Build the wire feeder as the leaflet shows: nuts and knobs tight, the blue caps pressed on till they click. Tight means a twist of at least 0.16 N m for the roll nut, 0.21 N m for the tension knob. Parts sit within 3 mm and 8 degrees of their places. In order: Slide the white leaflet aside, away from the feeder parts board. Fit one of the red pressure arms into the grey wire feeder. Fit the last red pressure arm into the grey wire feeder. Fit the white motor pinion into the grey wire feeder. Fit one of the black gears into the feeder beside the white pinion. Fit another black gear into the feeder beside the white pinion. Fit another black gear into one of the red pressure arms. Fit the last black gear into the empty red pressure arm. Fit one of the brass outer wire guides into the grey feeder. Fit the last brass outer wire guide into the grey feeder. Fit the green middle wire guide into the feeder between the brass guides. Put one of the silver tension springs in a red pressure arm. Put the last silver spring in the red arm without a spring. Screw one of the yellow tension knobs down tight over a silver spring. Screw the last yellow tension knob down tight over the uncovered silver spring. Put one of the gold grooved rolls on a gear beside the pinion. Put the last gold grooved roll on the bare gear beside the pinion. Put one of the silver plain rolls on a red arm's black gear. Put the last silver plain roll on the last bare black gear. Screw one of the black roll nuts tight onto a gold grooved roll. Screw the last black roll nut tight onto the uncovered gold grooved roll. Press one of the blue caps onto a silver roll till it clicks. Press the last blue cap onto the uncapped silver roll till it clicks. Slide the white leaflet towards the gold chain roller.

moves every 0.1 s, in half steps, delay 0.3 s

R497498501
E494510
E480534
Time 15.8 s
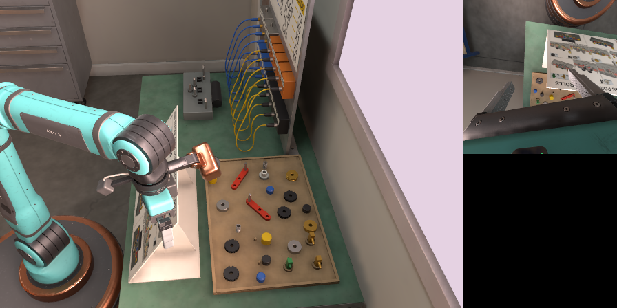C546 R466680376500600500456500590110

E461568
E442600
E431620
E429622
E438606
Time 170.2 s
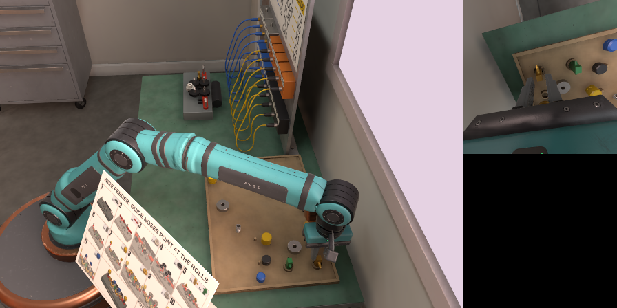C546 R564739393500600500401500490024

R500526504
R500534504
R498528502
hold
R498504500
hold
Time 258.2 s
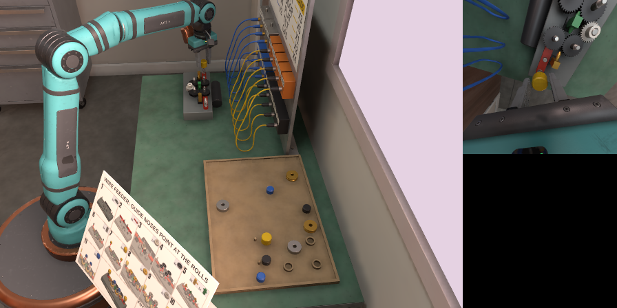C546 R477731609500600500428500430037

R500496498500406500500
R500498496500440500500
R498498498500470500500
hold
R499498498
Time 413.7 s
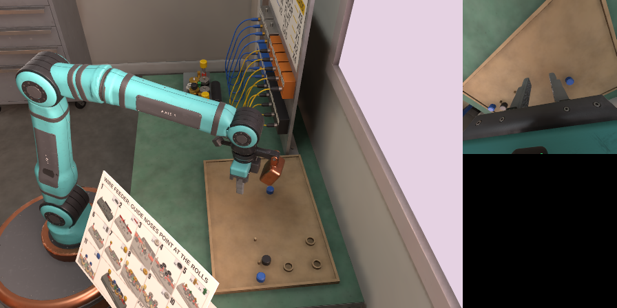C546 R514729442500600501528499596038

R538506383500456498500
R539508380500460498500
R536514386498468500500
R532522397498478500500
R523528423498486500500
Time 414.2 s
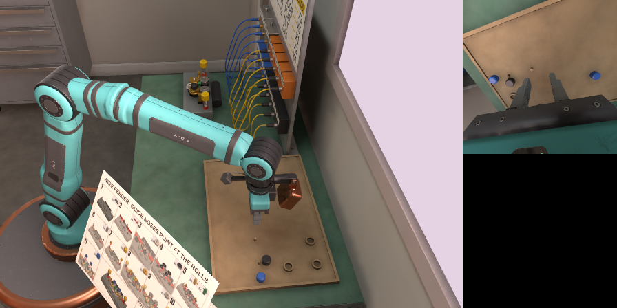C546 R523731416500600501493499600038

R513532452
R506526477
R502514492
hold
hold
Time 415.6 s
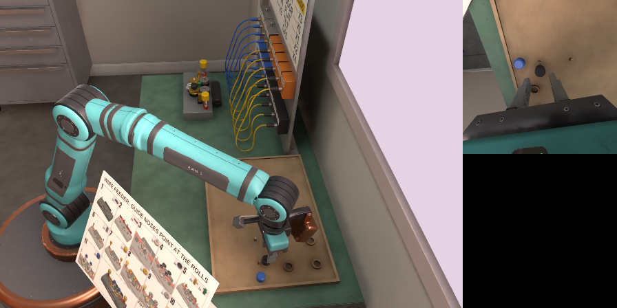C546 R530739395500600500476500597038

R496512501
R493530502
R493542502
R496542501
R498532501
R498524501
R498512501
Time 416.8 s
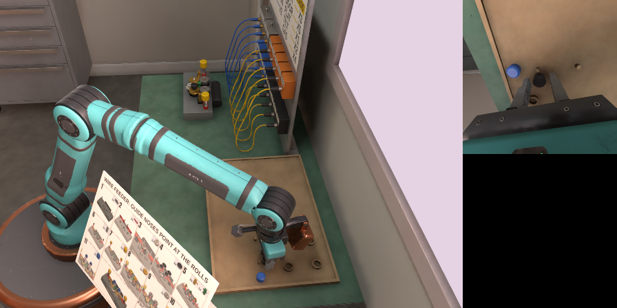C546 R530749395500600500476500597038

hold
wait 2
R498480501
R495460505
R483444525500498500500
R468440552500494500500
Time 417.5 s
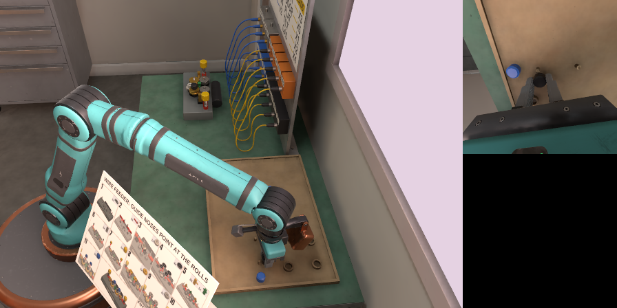C546 R530749395500600500476500597025

R454450583500486500500
R444460603500478500500
R441474612500468500500
R442480613500462500500
R442482612502456501500
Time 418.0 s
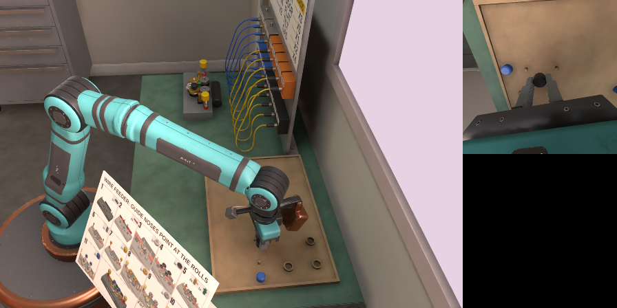C546 R524739405500600500471500596025

R444482611502456501500
R446482612502454501500
R448482611500454500500
R448482613501454498500
R449480614501456498500
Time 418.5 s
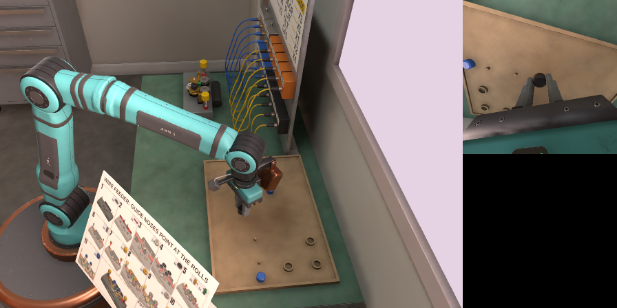C546 R512735429500600500443500582025

R451482615503456500500
R453482616501454502500
R455482615501454502500
R455482616500454500500
R455482617502456499500
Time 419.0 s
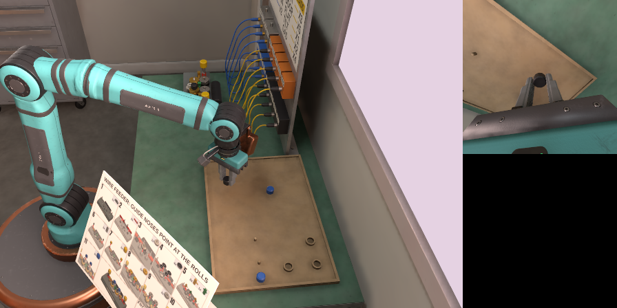C546 R501732454500600500419501558025

R457482615502454499500
R460480617503454501500
R459482618503454501500
R460482620502454501500
R463482620502454500500
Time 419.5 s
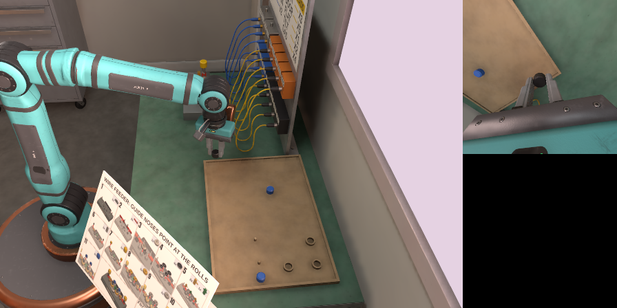C546 R492728480501600499403501526025

R465482620500454500500
R466482619500456500500
R466482620502456500500
R468482619502454500500
R469482620502454500500
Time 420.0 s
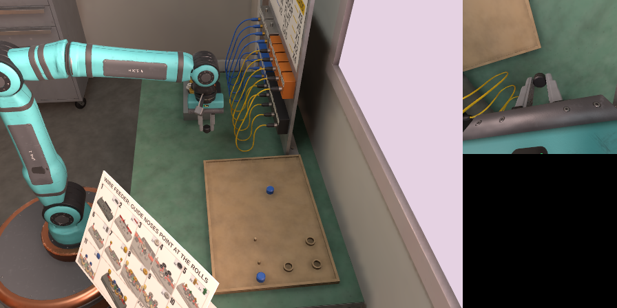C546 R484725506500600499400500491025

R470482620502454501500
R471482621502454501500
R473482621502454501500
R474482622502454501500
R475482623502456501500
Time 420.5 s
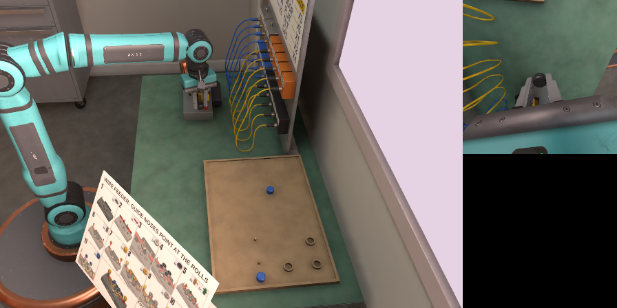C546 R477722532501600499409500458025

R477482623502456501500
R479482625502456501500
R480482625501458501500
R481486628500462500500
R482494622500472500500
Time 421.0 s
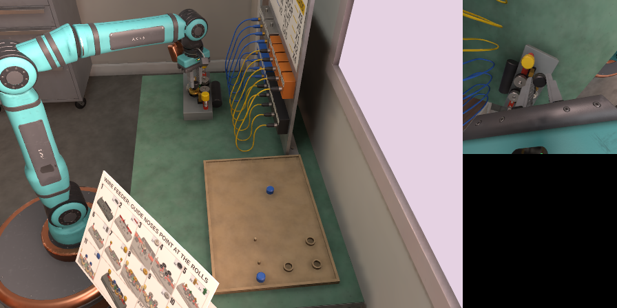C546 R472718559500600500429500430025

R486508609502482499500
R490528579503490501500
R494546546
R497550518
R499544505
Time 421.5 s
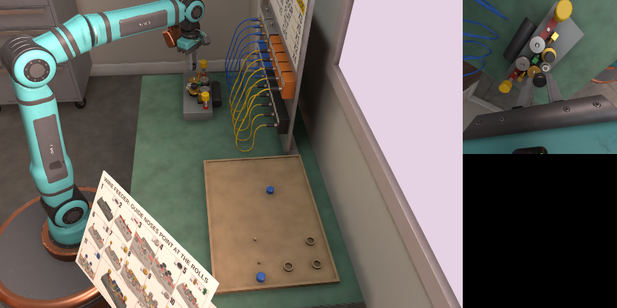C546 R468717585501600499447500415025

R500526500
hold
hold
hold
hold
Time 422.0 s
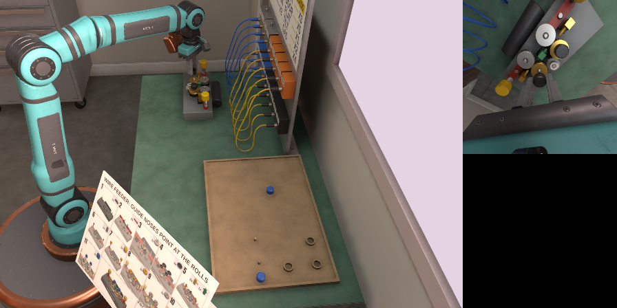C546 R467727589500600500448500415025

hold
R500498496
hold
R500498496
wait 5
R499506498
R502512499
R502516499
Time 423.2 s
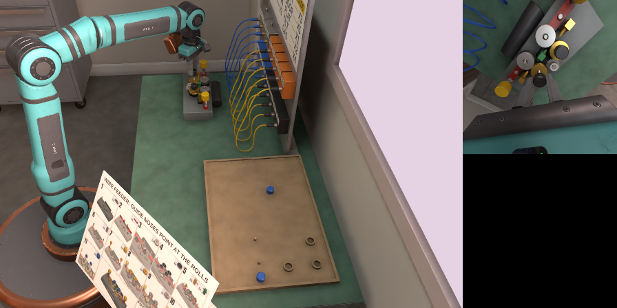C546 R468727589500600500448500415025

R500516500
R499514498
R499512498
hold
R499502498
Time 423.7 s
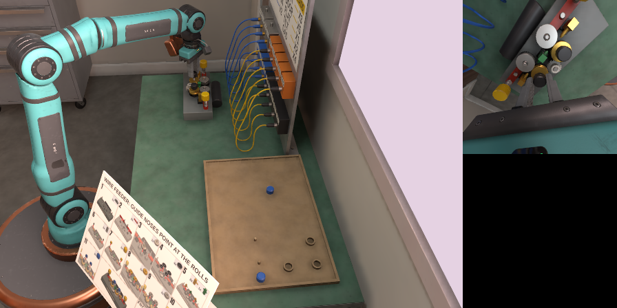C546 R468730589500600500448500415025

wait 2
R499500498500542500500
R499500498500586500500
R499500498500618500500
R497500497500624500500
R497500498500626500500
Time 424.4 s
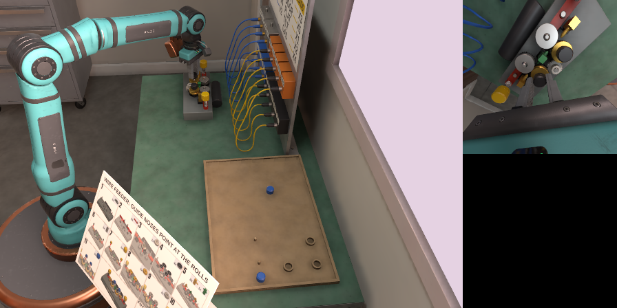C546 R468731589500600500444500417025

R499500497500626500500
R499500498500626500500
R498500498500626500500
R498500498500626500500
R497500497500628500500
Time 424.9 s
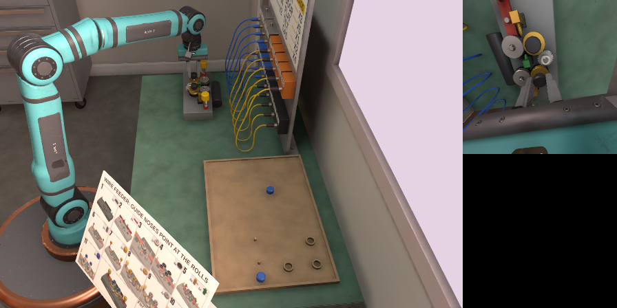C546 R468731589500600500400500495025

R496500498500628500500
R497500497500626500500
R497500498500626500500
R496500498500626500500
R497500497500626500500
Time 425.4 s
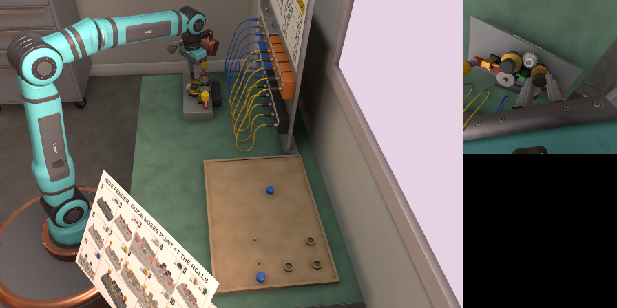C546 R468731589500600500439500579025

R496500498500626500500
R496500498500626500500
R497500499500628500500
R497500499500628500500
R497500500501626502500
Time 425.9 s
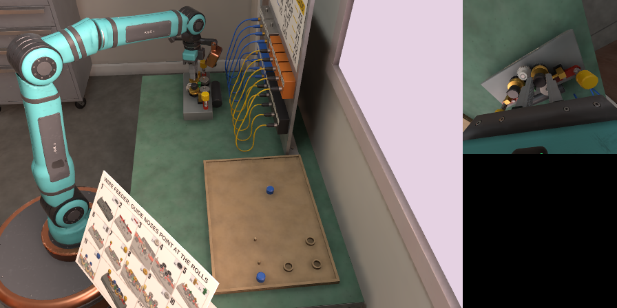C546 R468731589500600500530500595025

R496500499502626501500
R496500498502626501500
R498500499500626500500
R498500500500622500500
R498500500500602500500
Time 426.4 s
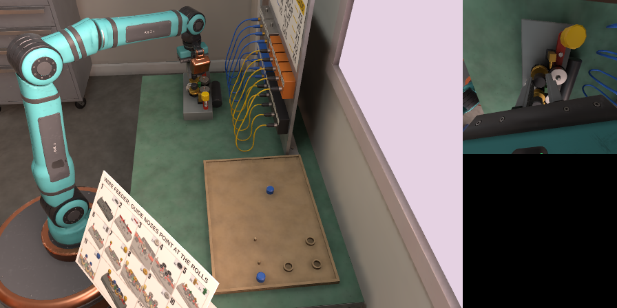C546 R468731589500600500595500530025

R498500499500576500500
R497500499500544500500
hold
hold
hold
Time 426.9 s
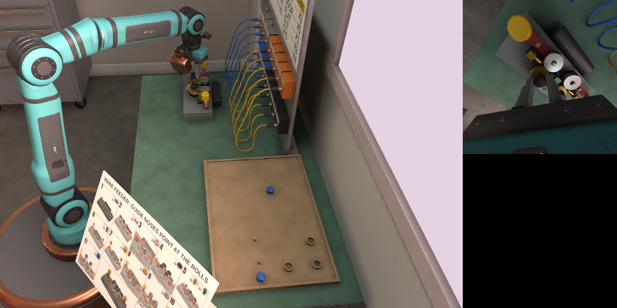C546 R468731589500600500586500450025

R497500500500500500510
R497500500500500500508
hold
R499496498
R499496498500492500500
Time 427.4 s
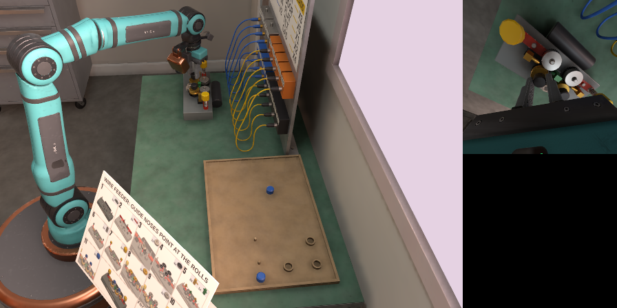C546 R468732589500600500582500442028

R499496498500456500500
R499498498500416500500
R499498498500386500500
R499498498500376500500
R500496498500374500500
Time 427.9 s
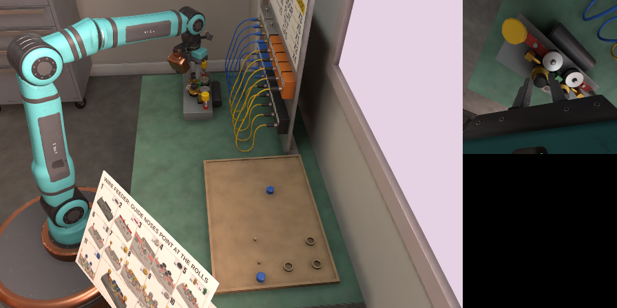C546 R468732589500600500586500449033

R498496498500374500500
R498496498500372500500
R499498497500372500500
R499498497500372500500
R499498499501374499500
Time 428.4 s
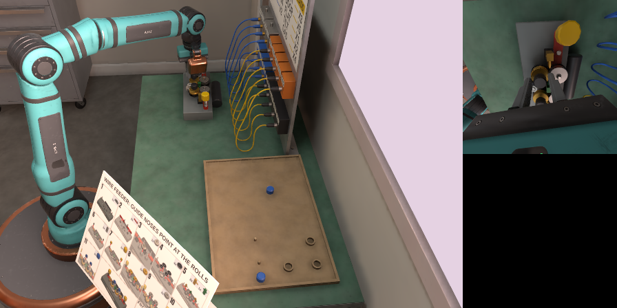C546 R468732589500600500593500537033

R498498497502374499500
R498498496502374499500
R500498498500374500500
R500496498500374500500
R498496500500374500500
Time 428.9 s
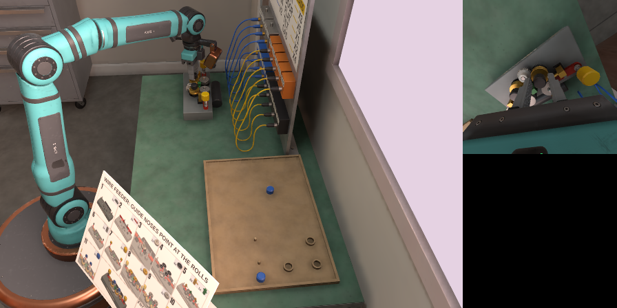C546 R468732589500600500522500598033

R499496497500372500500
R498498499500372500500
R500498497500372500500
R499498498500374500500
R499498498500374500500
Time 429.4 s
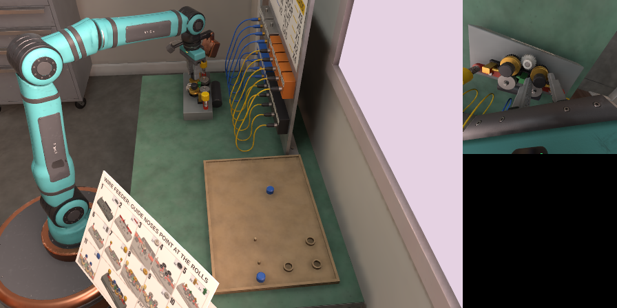C546 R468732589500600500432500573033

R498498499500374500500
R498498498500374500500
R498496498500374500500
R501496498500374500500
R501498498499372502500
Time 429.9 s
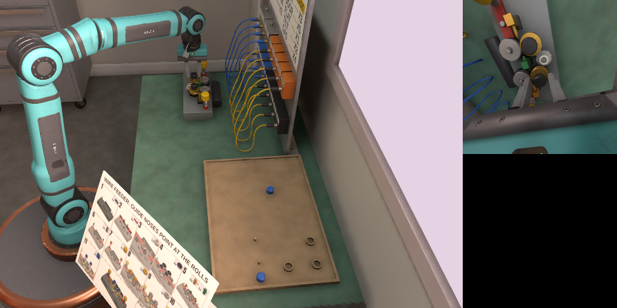C546 R468732589501600500401501484033

R500498497499376501500
R499498498500398500500
R497496499500426500500
R499498498500458500500
R500498498
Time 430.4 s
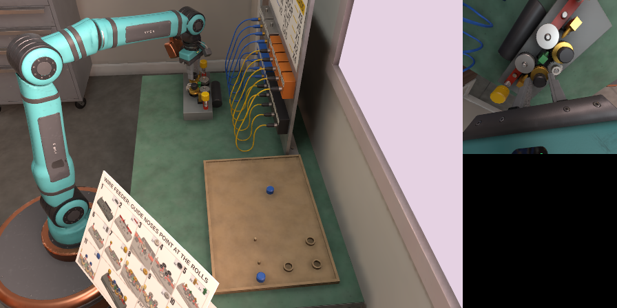C546 R468732589500600500457500410033

hold
hold
R500496498500500500467
R500498498
hold
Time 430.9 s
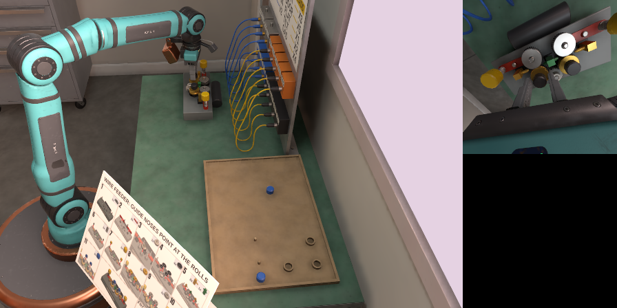C546 R468732589500600500491500400033

hold
R500498498500508500500
R500498498500544500500
R500498498500586500500
R500498498500614500500
R499498498500624500500
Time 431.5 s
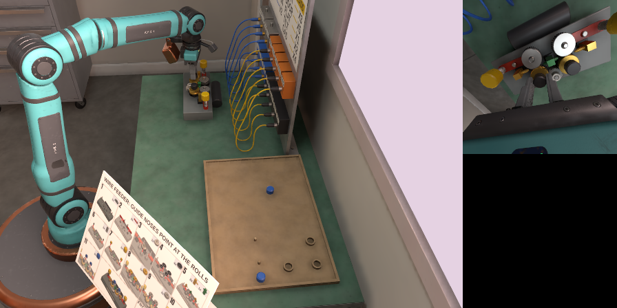C546 R468732589500600500490500401025

R499498498502626499500
R499498498500628500500
R500498497500628500500
R499498497500628500500
R499498498501626498500
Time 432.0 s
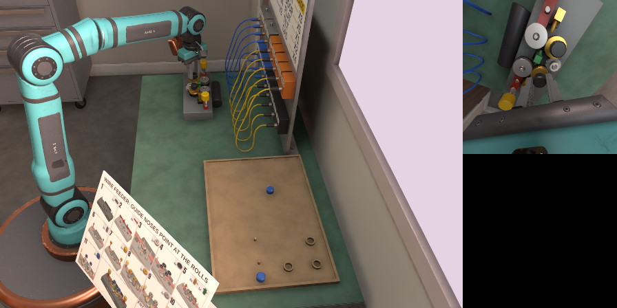C546 R468732589500600500422500437025

R498498498500626500500
R498498498500626500500
R499496496500628500500
R498496496500628500500
R497496497500626500500
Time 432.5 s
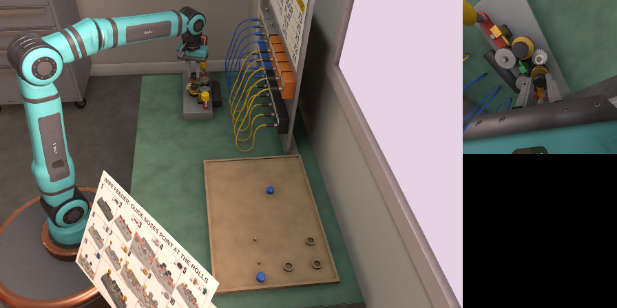C546 R468732589500600500404500529025

R498496499500626500500
R499496497500626500500
R499496497500628500500
R498496498500628500500
R498496498500626500500
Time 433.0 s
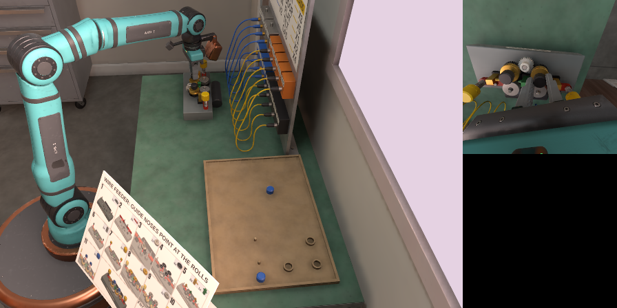C546 R468732589500600500470500596025

R498496499500626500500
R499496498500626500500
R499496498500628500500
R498496499500626500500
R499496497500626500500
